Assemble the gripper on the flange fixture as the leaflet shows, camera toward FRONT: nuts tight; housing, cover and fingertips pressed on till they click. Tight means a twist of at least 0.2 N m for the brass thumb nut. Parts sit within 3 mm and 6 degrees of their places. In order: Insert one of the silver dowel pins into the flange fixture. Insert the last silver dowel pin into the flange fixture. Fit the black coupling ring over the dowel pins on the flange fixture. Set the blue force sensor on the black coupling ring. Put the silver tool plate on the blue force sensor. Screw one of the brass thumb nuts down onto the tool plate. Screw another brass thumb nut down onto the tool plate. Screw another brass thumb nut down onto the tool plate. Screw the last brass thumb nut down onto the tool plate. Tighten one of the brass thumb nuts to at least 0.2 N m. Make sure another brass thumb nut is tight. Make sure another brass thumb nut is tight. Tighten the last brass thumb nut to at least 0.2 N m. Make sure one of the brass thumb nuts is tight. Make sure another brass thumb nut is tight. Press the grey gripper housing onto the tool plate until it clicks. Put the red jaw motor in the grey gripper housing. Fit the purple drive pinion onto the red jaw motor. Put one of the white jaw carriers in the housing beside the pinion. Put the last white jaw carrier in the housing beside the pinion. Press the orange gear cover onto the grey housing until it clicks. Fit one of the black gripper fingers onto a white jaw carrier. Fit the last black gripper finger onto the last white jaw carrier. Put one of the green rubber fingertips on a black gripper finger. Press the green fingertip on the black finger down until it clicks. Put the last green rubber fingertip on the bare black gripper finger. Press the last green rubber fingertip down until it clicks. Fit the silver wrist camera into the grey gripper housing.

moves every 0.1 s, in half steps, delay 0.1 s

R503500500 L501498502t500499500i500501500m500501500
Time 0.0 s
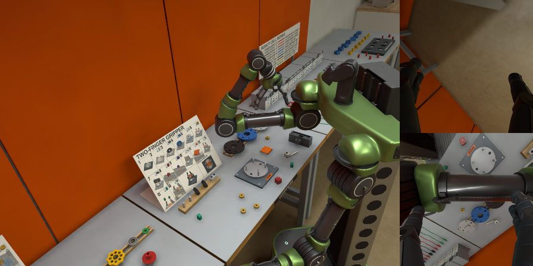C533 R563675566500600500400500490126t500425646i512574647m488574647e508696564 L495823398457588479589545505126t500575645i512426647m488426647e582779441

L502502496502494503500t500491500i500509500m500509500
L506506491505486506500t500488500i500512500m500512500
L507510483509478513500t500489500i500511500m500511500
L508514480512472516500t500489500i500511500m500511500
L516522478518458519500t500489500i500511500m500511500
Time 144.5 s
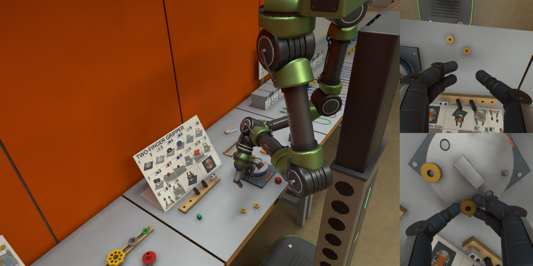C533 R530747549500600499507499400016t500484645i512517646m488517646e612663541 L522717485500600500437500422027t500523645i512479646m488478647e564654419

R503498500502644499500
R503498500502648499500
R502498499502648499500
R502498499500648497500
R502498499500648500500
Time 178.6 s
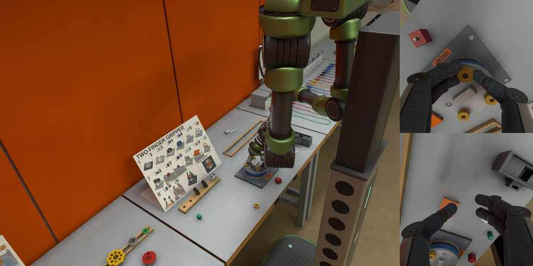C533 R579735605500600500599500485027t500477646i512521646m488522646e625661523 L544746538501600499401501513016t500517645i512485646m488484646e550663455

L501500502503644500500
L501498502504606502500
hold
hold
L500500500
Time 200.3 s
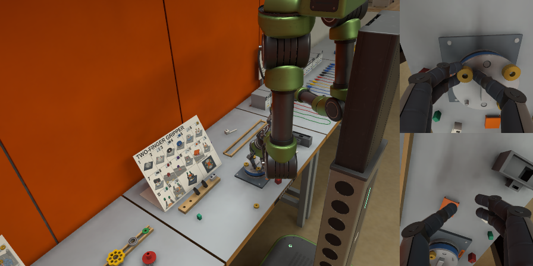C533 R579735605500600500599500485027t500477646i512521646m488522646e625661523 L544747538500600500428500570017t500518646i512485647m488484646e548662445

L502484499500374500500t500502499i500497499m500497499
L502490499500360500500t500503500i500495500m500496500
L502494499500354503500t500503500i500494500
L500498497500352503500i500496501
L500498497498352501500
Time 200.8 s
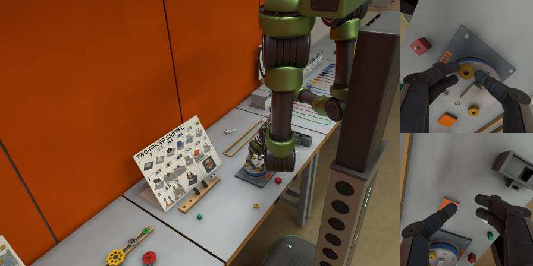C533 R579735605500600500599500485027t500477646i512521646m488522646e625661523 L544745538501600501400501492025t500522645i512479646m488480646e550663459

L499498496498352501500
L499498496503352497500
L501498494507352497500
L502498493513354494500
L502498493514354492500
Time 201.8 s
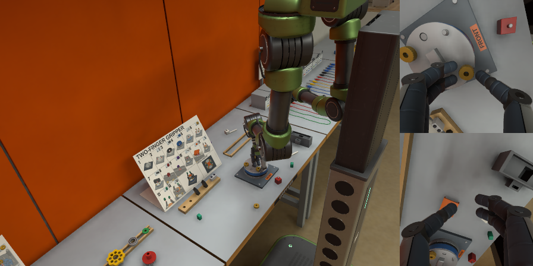C533 R579735605500600500599500485027t500477646i512521646m488522646e625661523 L545745538499600505550505414027t500523645i512478647m488479646e548662468

L503498500493354495500
L502502499497354497500
L502506496500354497500
L500510497502352499500
L502514499502360499500
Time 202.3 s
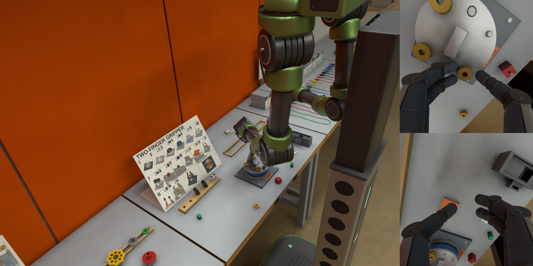C533 R579735605500600500599500485027t500477646i512521646m488522646e625661523 L545745538500600499600500496027t500523645i512478647m488479646e549663458

L500510500502398499500
L502506499503442500500
hold
hold
hold
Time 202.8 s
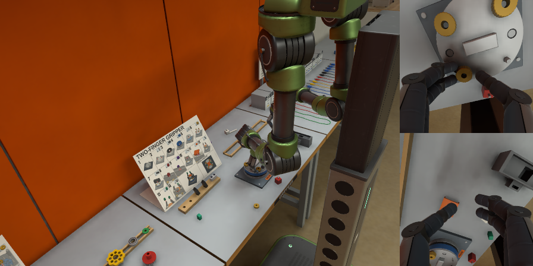C533 R579735605500600500599500485027t500477646i512521646m488522646e625661523 L545747538500600500587500549027t500523645i512478647m488479646e551663451

hold
Lt500496501i500505500m500504501
hold
Lt500496500i500505500m500504500
Lt500494500i500501500m500501500
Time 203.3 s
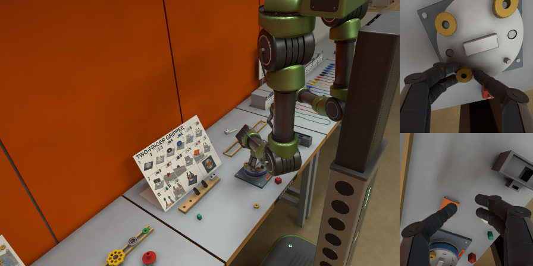C533 R579735605500600500599500485027t500477646i512521646m488522646e625661523 L545747538500600500587500549020t500519646i512482647m488482647e551663450

Lt500494500
hold
Lt500498499i500504499m500504499
Lt500495497i500508498m500508498
Lt500492496i500510497m500510497
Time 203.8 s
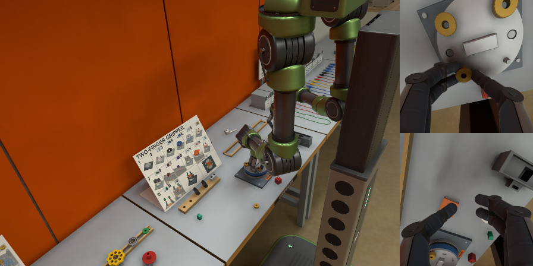C533 R579735605500600500599500485027t500477646i512521646m488522646e625661523 L545747538500600500587500549014t500514645i512483647m488483647e551663450

hold
L502500499500524500500
L502500499500568500500i500508498
L502500499500608500500t500492497m500508498
L502498499500634500500
L500498497499644498500i500504499
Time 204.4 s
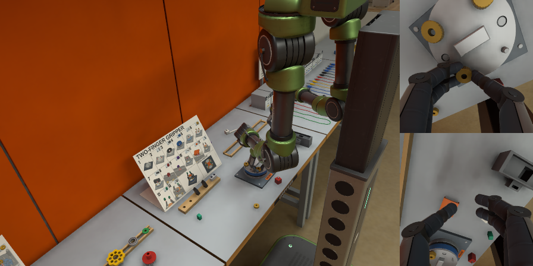C533 R579735605500600500599500485027t500477646i512521646m488522646e625661523 L545747538499600501600501506009t500513644i512487646m488486646e549663458

L500498497499648498500i500505498m500505498
L499498498499648498500m500505498
L499498498501648502500
L499498498503648503500
L499498498507648505500
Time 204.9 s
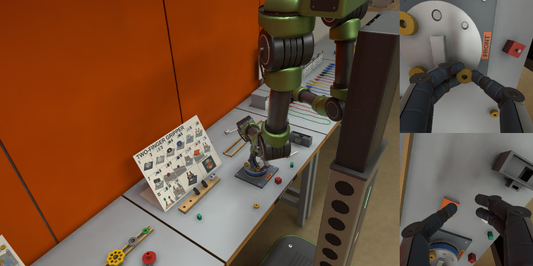C533 R579735605500600500599500485027t500477646i512521646m488522646e625661523 L545747537500600502558502418008t500513644i512489645m488487646e547662470

L499498498504648505500
L500498500497648503500t500492497
L498498501493648503500m500506498
L498498501493650503500
L500498503495650504500
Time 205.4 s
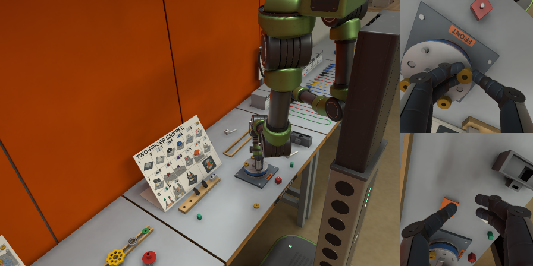C533 R579735605500600500599500485027t500477646i512521646m488522646e625661523 L544747537501600501462502408009t500514645i512489645m488486646e550661472

L500498503498650504500
L500498503500650503500
L500498503501650502500
L500498503501650502500
L501498504503650500500
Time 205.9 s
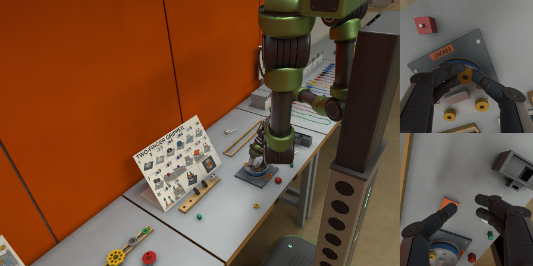C533 R579735605500600500599500485027t500477646i512521646m488522646e625661523 L544747537501600499401501484008t500514645i512490645m488487646e550663460

L501498504503650500500
L503498503503650500500
L503498503504624502500
L503498500504582502500
Li500505498m500503499
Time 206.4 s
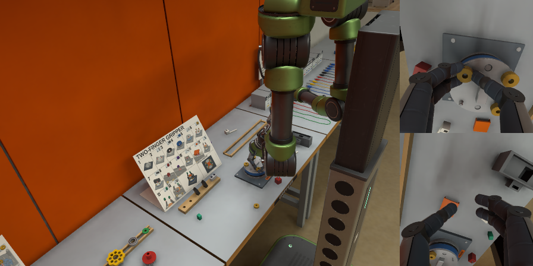C533 R579735605500600500599500485027t500477646i512521646m488522646e625661523 L544747538500600499427501568009t500514645i512488645m488488645e549662446

hold
hold
hold
L502494499502496499500t500494498i500505499m500504499
L502490499502484499500t500497499i500502499m500502499
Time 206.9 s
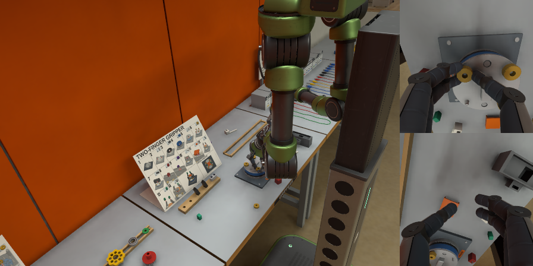C533 R579735605500600500599500485027t500477646i512521646m488522646e625661523 L544747538500600500431500572012t500515645i512486646m488486646e549662444

L503486497500444500500t500500499i500500499m500500499
L502482499500400500500t500501499i500499499m500499499
L502484499500364500500t500501499i500498499m500498499
L502488499501348502500t500501499i500497500m500497500
L500496497498342501500t500504500i500495501m500495501
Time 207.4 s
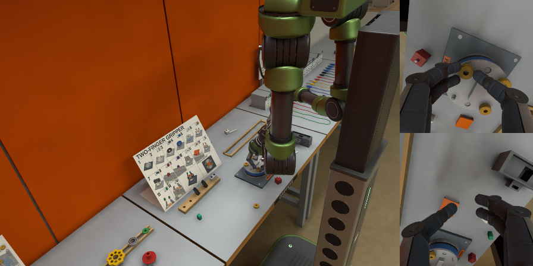C533 R579735605500600500599500485027t500477646i512521646m488522646e625661523 L544745538501600501401501517018t500519645i512483645m488483646e549663453

L500498497497340503500
L500498497496338501500
L502498496497338500500i500498500
L501496494506340495500m500499500
L502498493513340494500
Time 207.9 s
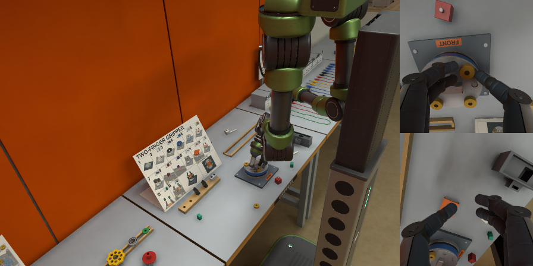C533 R579735605500600500599500485027t500477646i512521646m488522646e625661523 L544745538500600503440502420026t500522645i512479646m488479647e550662468

L502498493515340493500
L502498493507340492500
L502498496494340492500
L502498499482340491500
L501498502482340491500
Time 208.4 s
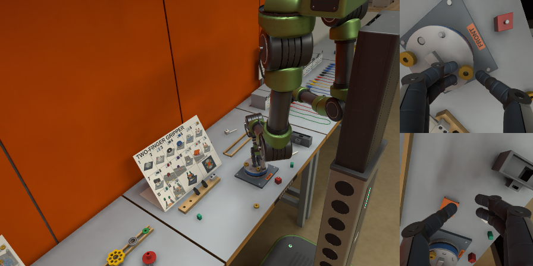C533 R579735605500600500599500485027t500477646i512521646m488522646e625661523 L545745537498600506545506411027t500522645i512479646m488479647e548662468

L501500502489340493500
L503502500496340495500
L504504499500340497500
L502510499502340499500
L502512499502348499500
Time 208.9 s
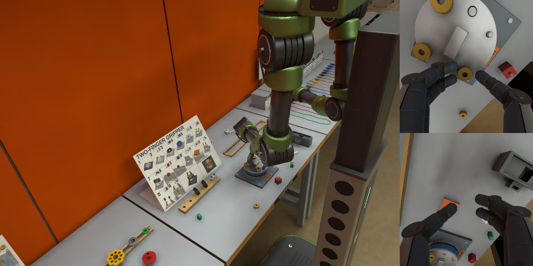C533 R579735605500600500599500485027t500477646i512521646m488522646e625661523 L545745538499600499600501499027t500522645i512479646m488479647e549663459

L499510498502388499500
L500506500
L500502500
hold
hold
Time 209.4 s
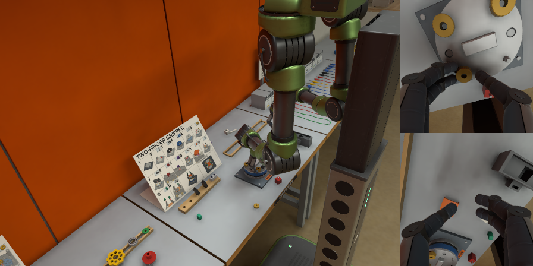C533 R579735605500600500599500485027t500477646i512521646m488522646e625661523 L545747538500600499589500546027t500522645i512479646m488479647e551663452

hold
Lt500496500i500504500m500505500
hold
Lt500496500m500505500
Lt500496500i500504500m500500499
Lt500496500i500501500m500500499
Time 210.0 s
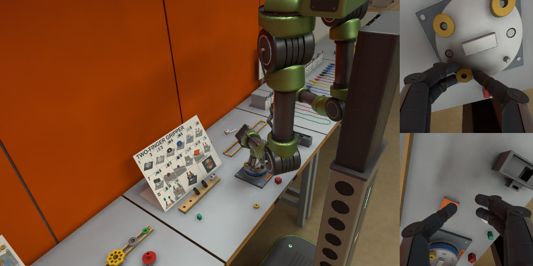C533 R579735605500600500599500485027t500477646i512521646m488522646e625661523 L545747538500600500589500546020t500519645i512482646m488481647e551663451

Lt500496500i500499500
Lt500499500i500501500m500503500
Lt500497499i500505499m500506499
Lt500495497i500508498m500508498
Lt500496498i500506498m500506498
L502500499500524500500t500495498i500506498m500507498
L503500497500566500500
L503498497500608500500i500505499
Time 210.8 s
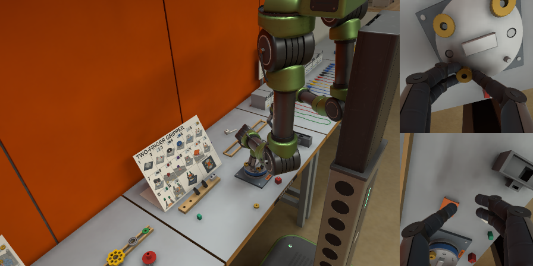C533 R579735605500600500599500485027t500477646i512521646m488522646e625661523 L545747538500600500591500541016t500516645i512483646m488482647e550663453

L503498497500632500500t500494498
L503498497500642500500t500494498
L502498496499646498500i500506498m500506498
L502498496499648498500t500494498
L499498496500648500500t500494498m500505498
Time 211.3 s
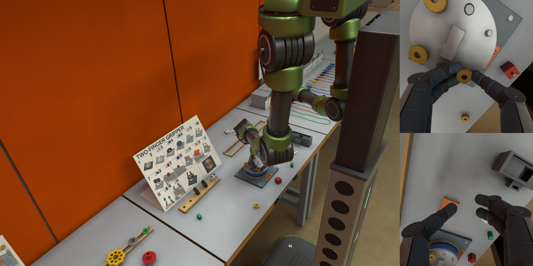C533 R579735605500600500599500485027t500477646i512521646m488522646e625661523 L545747538499600501589501454010t500513644i512487646m488485646e547662467

L499498496503648503500
L499498496507646505500
L499498496504646505500
L499498498495646504500
L497498500491648505500
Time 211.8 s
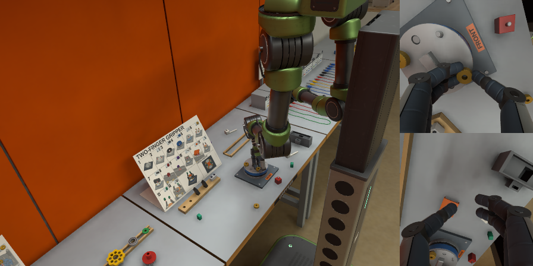C533 R579735605500600500599500485027t500477646i512521646m488522646e625661523 L545747537500600505509505401013t500515645i512487646m488484646e549661471

L497498503493648503500
L497498503495648504500
L498498501498648501500t500491497i500502499
L498498501500648503500
L500498503501648502500i500503499
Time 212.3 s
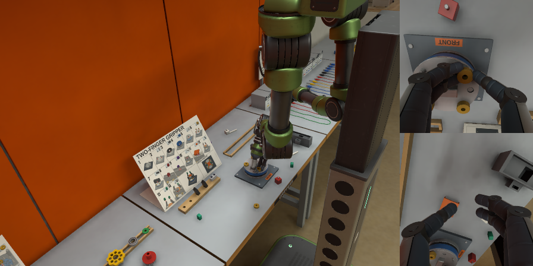C533 R579735605500600500599500485027t500477646i512521646m488522646e625661523 L544747537501600500421501439011t500515645i512488645m488485645e551662466

L500498503501650502500
L500498503501650502500
L503498503503650500500m500503500
L503498503503648500500
L501498502504624502500i500503499
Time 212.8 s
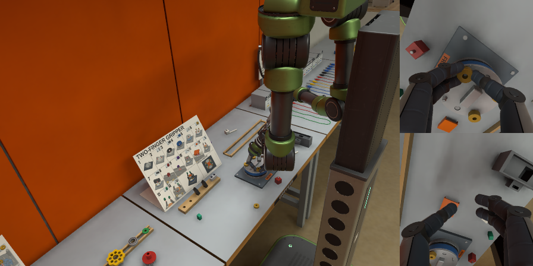C533 R579735605500600500599500485027t500477646i512521646m488522646e625661523 L544747538501600498406502535009t500514644i512488645m488487645e549663450

L500498500504580502500m500503499
L502498499504540502500
hold
L502498499
hold
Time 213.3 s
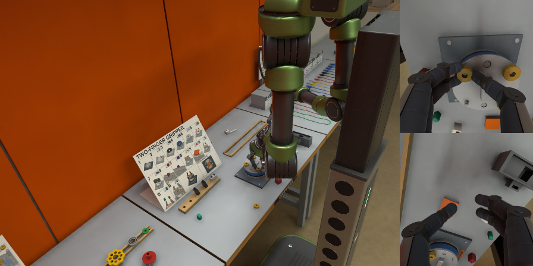C533 R579735605500600500599500485027t500477646i512521646m488522646e625661523 L544747538500600499431500572011t500515645i512486646m488486646e549662444

hold
Lt500494498i500505499m500504499
Lt500498499i500502499m500502499
Lt500500499i500500499m500500499
Lt500501500i500499500m500499500
Lt500502500i500497500m500497500
Lt500503500i500496500m500496500
Lt500504500i500495500m500495500
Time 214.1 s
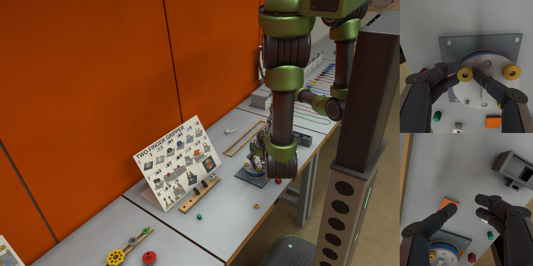C533 R579735605500600500599500485027t500477646i512521646m488522646e625661523 L544747538500600500431500572019t500519645i512482646m488482646e549662444

Lt500504500i500496500
Lm500498500
Lt500501500
L502496499
L502480499
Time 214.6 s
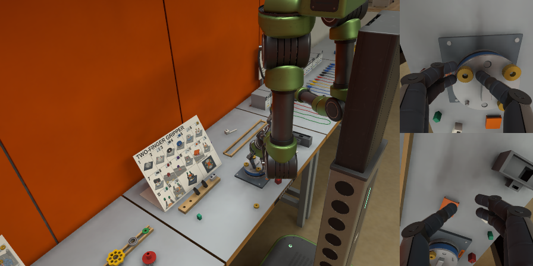C533 R579735605500600500599500485027t500477646i512521646m488522646e625661523 L544747538500600500431500572027t500523645i512478646m488478646e549662444

L502466499500498500500
L501460492500482500500
L499466483500460500500
L496476467500428500500
L493486457500402500500
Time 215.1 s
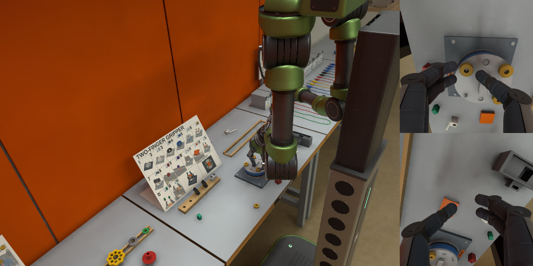C533 R579735605500600500599500485027t500477646i512521646m488522646e625661523 L544741536500600500420500559027t500523645i512478646m488478646e548662443

L493494449500382500500
L493498447500370500500
L492502445498366501500
L490506444498364501500
L491510448500364500500
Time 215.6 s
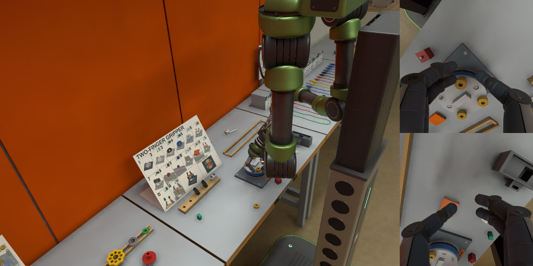C533 R579735605500600500599500485027t500477646i512521646m488522646e625661523 L542741526501600501402501478027t500523645i512478646m488478646e548662446

L492514455503366497500
L490516465509366495500
L486520470513366494500
L485522471515366493500
L483522470514366492500
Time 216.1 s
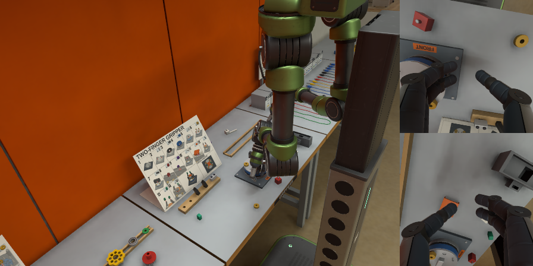C533 R579735605500600500599500485027t500477646i512521646m488522646e625661523 L540744519500600509459508409027t500523645i512478646m488478646e550662447

L485520459509368492500
L484516446502368493500
L489514432495368491500
L493514421491366489500
L498514414487368487500
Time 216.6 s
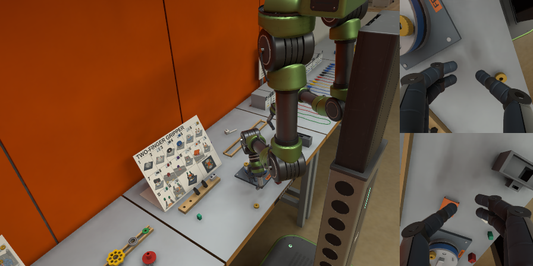C533 R579735605500600500599500485027t500477646i512521646m488522646e625661523 L537748508497600509547510412027t500523645i512478646m488478646e554662441

L501516412486372488500
L503518421488382489500
L503522436492396493500
L500524456496420495500
L500524472499444498500
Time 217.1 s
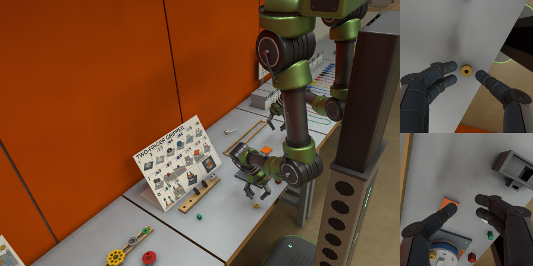C533 R579735605500600500599500485027t500477646i512521646m488522646e625661523 L537752494500600500596500472027t500523645i512478646m488478646e564659434

L500518484500468500500
hold
hold
hold
hold
L499516498t500505500i500495500m500495500
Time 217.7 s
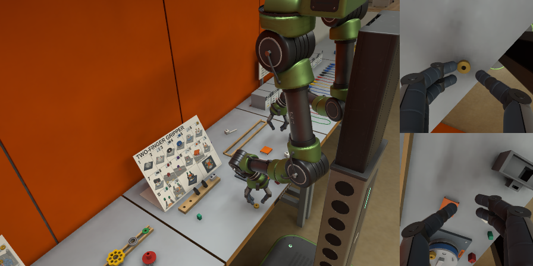C533 R579735605500600500599500485027t500477646i512521646m488522646e625661523 L537754492500600500599500486027t500523645i512478646m488478646e566659434

L496530498500502500500
L496542498
L497540500t500502500
L500530497498500501500m500499500
hold
